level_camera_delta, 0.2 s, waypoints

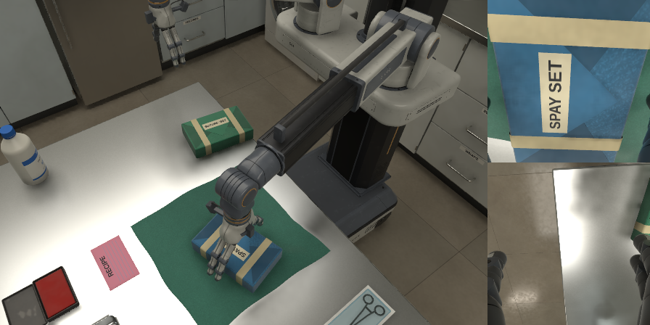R -233 735 1055, 0 100 0, 57 0 -82, 126, tips 0 -75 146, 12 74 147, -12 74 147. L -17 897 475, 0 100 0, 62 0 79, 126, tips 0 88 138, 12 -87 139, -12 -87 139. Camera 1810, 0 77 64, 100 0 0

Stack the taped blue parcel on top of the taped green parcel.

R500500500500500500500 L500504500500499499500t500489507i500512507m500512507
